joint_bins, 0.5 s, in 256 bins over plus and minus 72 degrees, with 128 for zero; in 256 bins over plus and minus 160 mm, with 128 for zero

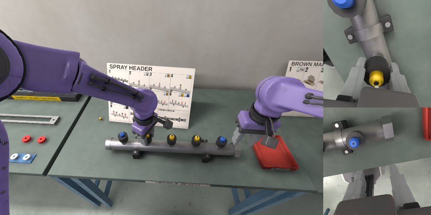R joints 147 58 41 123 -38 -94 78, 416 -246 192, 0 0 -100, 0 -100 0, 40. L joints 145 1 26 109 -11 -48 115, 454 91 106, 0 0 -100, 89 -46 0, 37. Torso joints 730. Base. Head 5 46. Camera 132 6 627, 69 6 -72, 8 -100 0

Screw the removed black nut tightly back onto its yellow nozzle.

128 128 128 128 128 128 128 108 117 145 141 128 103 116 70 74 129 128 128 128 128 128
